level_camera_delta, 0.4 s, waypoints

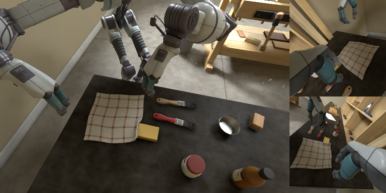R -280 424 258, -1 100 0, 87 1 -50, 33, tips 22 31 152, 30 83 154, 6 86 154. L 48 459 373, 1 100 0, 51 0 86, 35, tips 22 -30 153, 30 -85 154, 6 -86 154. Camera 621, 3 82 57, 100 -3 0

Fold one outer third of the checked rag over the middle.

R526542475500478500504t499498501i500504501m500500500 L400527522500551501503t500501500i500498500m500499500
